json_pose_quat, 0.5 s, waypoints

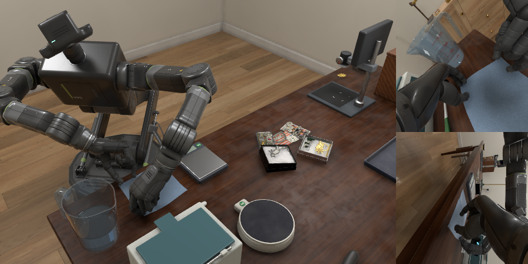R 602 295 27, 49 48 -73, -69 72 1, 14, tips 15 26 124, 16 68 125, 7 43 71, -10 41 63, -21 40 57. L 691 378 16, -1 0 -100, -69 73 0, 22, tips 15 -28 125, 24 -65 126, 6 -65 125, -10 -40 66, -21 -39 60. Camera 1295 601 750, -78 -11 -61, -12 99 -1
{"right": {"position": [0.602, 0.295, 0.027], "rotation": [0.339, -0.344, 0.864, 0.141], "gripper": 0.014, "thumb": [0.015, 0.026, 0.124], "index": [0.016, 0.068, 0.125], "middle": [0.007, 0.043, 0.071], "ring": [-0.010, 0.041, 0.063], "little": [-0.021, 0.040, 0.057]}, "left": {"position": [0.691, 0.378, 0.016], "rotation": [0.004, 0.370, -0.929, 0.000], "gripper": 0.022, "thumb": [0.015, -0.028, 0.125], "index": [0.024, -0.065, 0.126], "middle": [0.006, -0.065, 0.125], "ring": [-0.010, -0.040, 0.066], "little": [-0.021, -0.039, 0.060]}}

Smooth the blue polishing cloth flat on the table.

{"right": {"position": [0.602, 0.294, 0.030], "rotation": [0.340, -0.347, 0.864, 0.134], "gripper": 0.020, "thumb": [0.015, 0.022, 0.125], "index": [0.015, 0.072, 0.126], "middle": [0.006, 0.043, 0.074], "ring": [-0.010, 0.041, 0.066], "little": [-0.021, 0.040, 0.059]}, "left": {"position": [0.691, 0.378, 0.012], "rotation": [0.004, 0.371, -0.929, -0.001], "thumb": [0.015, -0.029, 0.125], "index": [0.024, -0.066, 0.125], "middle": [0.006, -0.066, 0.125]}}
